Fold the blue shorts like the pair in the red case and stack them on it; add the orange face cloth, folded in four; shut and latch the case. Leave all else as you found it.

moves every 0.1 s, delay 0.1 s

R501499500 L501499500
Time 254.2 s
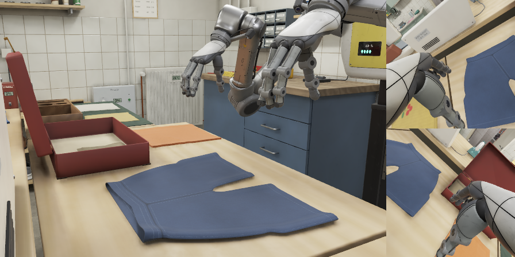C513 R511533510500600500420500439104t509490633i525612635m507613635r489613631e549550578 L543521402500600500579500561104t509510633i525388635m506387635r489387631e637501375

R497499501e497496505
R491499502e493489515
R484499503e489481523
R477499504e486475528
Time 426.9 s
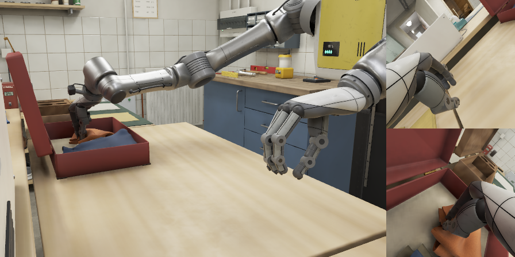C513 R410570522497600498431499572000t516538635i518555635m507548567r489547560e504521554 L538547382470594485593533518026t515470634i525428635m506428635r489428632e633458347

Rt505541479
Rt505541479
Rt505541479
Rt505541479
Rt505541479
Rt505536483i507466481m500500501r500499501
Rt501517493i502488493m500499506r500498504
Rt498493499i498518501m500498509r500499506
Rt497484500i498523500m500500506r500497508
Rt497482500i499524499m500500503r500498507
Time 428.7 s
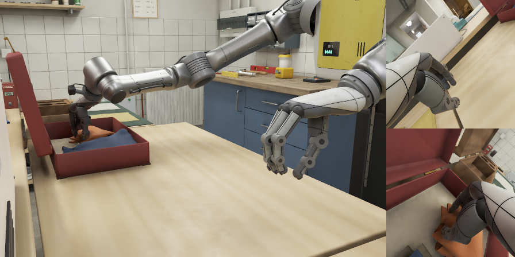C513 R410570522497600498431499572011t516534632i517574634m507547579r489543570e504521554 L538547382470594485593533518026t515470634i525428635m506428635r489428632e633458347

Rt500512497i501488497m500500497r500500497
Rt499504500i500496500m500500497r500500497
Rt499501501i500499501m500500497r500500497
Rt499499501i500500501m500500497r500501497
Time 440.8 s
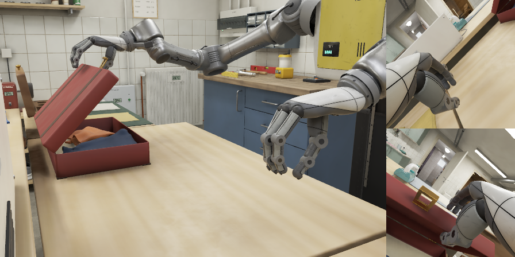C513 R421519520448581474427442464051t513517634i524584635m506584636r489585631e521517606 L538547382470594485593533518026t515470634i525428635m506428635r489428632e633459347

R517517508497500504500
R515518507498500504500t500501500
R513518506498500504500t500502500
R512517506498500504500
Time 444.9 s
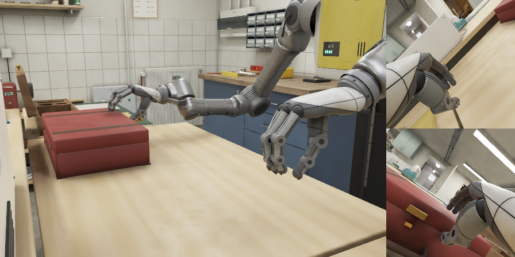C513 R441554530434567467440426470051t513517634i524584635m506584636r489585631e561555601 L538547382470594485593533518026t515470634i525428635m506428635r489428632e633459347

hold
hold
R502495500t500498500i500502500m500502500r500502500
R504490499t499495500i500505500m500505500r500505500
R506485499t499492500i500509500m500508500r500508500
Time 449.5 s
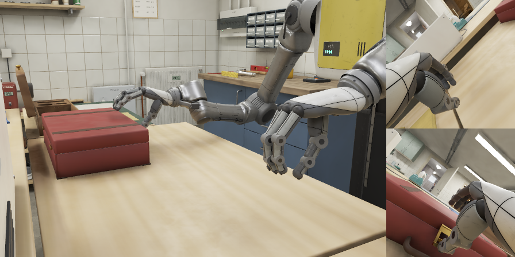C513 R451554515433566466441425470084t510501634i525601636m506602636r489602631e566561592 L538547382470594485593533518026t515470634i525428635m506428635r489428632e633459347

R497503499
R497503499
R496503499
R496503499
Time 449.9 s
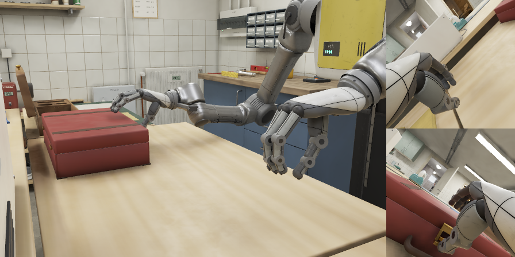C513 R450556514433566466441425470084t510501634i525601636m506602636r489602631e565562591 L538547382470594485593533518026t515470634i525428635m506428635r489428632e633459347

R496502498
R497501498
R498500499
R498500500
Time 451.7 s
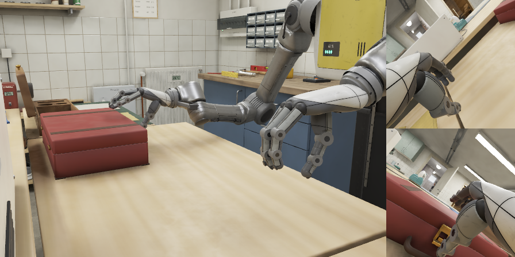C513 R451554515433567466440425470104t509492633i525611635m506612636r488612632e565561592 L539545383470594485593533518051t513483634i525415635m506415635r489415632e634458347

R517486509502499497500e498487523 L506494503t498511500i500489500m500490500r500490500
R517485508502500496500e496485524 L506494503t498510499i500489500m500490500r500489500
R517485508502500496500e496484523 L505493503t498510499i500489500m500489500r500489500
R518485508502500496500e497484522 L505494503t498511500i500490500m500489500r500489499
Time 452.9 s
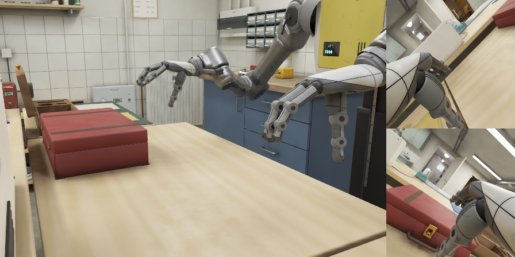C513 R473536526445579473429439464104t509490633i524611635m506612636r488613632e563541619 L546538386470594485593533518104t509510633i525388635m506387635r488387631e642455348

R512490506501499497500 L504496502
R508493504501499498500 L503497501
R505495503501500499500 L502498501
hold
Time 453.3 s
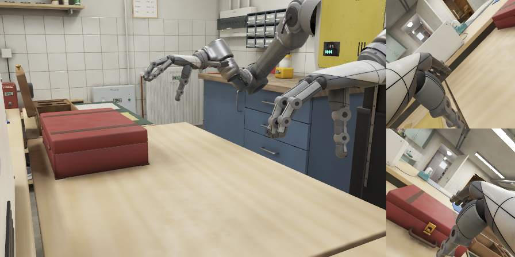C513 R478532528448582474427442463104t509490633i524611635m506612636r488613632e563536624 L547537387470594485593533518104t509510633i525388635m506387635r488387631e643454349

hold
hold
hold
hold
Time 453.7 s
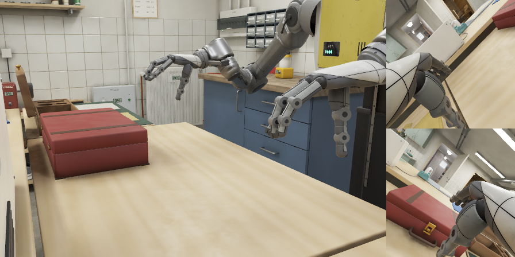C513 R478532528449582474427442463104t509490633i524611635m506612636r488613632e562535624 L547537387470594485593533518104t509510633i525388635m506387635r488387631e644454349

hold
hold
hold
hold
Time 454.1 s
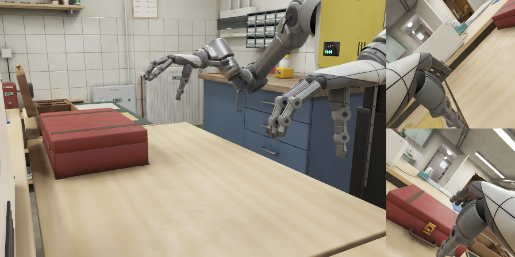C513 R478532528449582474427442463104t509490633i524611635m506612636r488613632e562535624 L547537387470594485593533518104t509510633i525388635m506387635r488387631e644454349

done
